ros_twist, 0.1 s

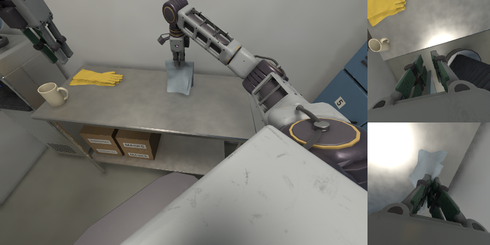R 665 -467 970, 13 -14 -98, 70 -69 19, 6. L 656 -29 1152, 11 -10 -99, -70 -71 0, 22. Camera 88 -49 1371, 50 -39 -77, -61 -79 0

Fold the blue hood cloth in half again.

right_twist: {linear: {x: -0.029, y: 0.024, z: 0.010}, angular: {x: -0.29, y: -0.28, z: 0.01}}
right_gripper: {position: 0.005}
left_twist: {linear: {x: 0.000, y: 0.000, z: 0.000}, angular: {x: 0.00, y: 0.00, z: 0.00}}
left_gripper: {position: 0.022}
